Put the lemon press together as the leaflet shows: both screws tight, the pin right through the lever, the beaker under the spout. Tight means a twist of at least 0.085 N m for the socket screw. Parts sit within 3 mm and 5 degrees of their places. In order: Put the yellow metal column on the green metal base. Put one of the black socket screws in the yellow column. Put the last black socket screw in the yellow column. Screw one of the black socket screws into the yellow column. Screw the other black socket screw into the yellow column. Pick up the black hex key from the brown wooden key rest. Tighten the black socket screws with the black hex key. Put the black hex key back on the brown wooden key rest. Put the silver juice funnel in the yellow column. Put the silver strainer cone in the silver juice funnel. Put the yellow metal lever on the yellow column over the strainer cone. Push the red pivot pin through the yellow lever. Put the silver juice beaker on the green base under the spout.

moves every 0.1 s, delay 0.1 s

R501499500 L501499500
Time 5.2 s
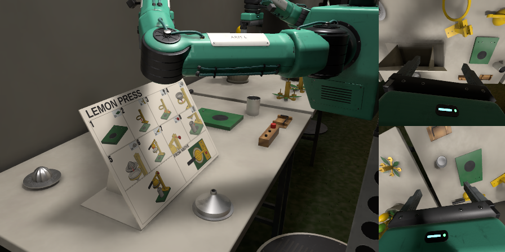C522 R564550594500600500439500421110e632527649 L476544508500600500561500579110e490529425

R501497500 L501497500
R502493500e499495500 L502492500e500494502
R502486499e500487500 L502485500e499486502
R502480499e500481500 L502480499e499481502
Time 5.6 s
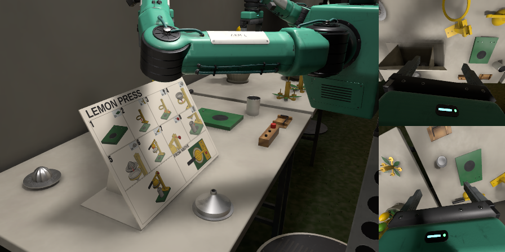C522 R564547594500600500439500421110e632526649 L476542508500600500561500579110e490528425

R502476500e499479500 L502476499e499479502
R501473500e498477499 L501472500e499476503
R501477500e498480499 L501477500e499480503
R501480500e499482500 L501480500e499483503
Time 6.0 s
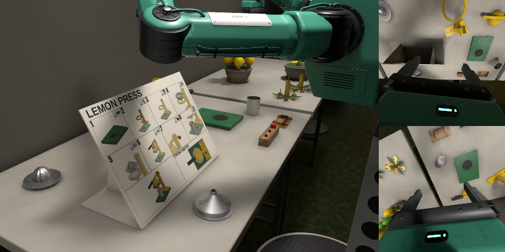C522 R564537594500600500439500421110e632516649 L476532508500600500561500579110e490518425

R501480500e499481500 L501479500e499481502
R502477499e499479500 L502477500e499478502
R502476499e499478500 L502476499e500477502
R502479500e500480500 L502478499e499479502
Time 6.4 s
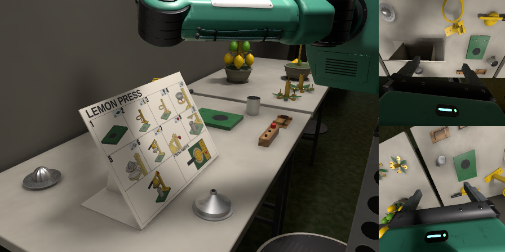C522 R564526594500600500439500421110e632504648 L476521508500600500561500579110e490507425

R501478500e499480500 L502478500e499479502
R501478500e499479500 L501478500e499479502
R501478500e500478500 L501477500e499478502
R502480500e500480500 L502479500e499478501
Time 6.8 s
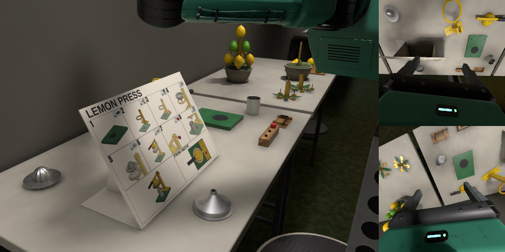C522 R564518594500600500439500421110e632497648 L476513508500600500561500579110e490500425

R502485499e500484500 L502485500e499483501
R502492499 L502492500e500490500
Le499498503
Re499501500 Le500501502
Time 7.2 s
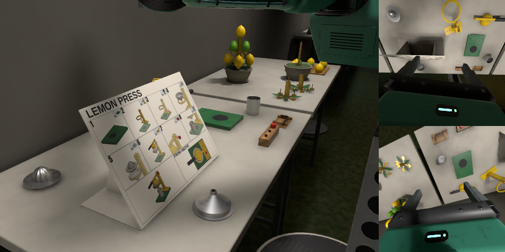C522 R564513594500600500439500421110e632490649 L477508508500600500561500579110e490492425

hold
hold
hold
B498495505
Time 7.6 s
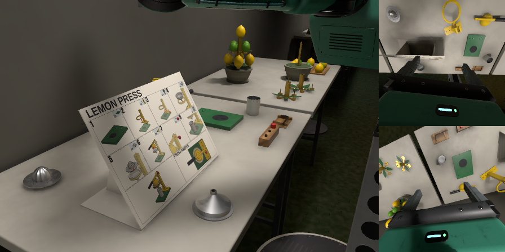C522 R564513594500600500439500421110e632490649 L476508508500600500561500579110e490492425

B494484518
R503499501 B490469533
B486457545
B484451552
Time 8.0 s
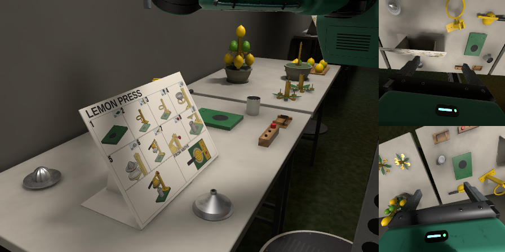C522 R564513593501600500445501417110e630490652 L483508501501600500555499583110e500492421

B485451552
B487457545
B490468534
B494483519
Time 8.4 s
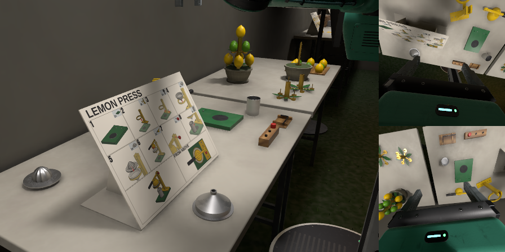C522 R569513596500600500458500409110e623490662 L502507493500600500542500591110e530492414

hold
L499500495
hold
hold
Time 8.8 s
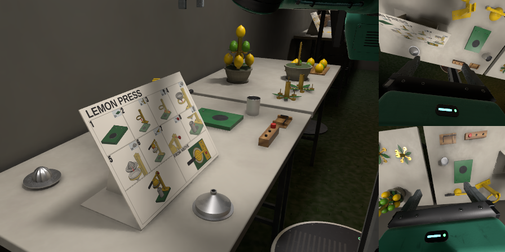C522 R567513595501600500460500409110e621490664 L503508490501600500540500591110e536492413

hold
hold
hold
hold
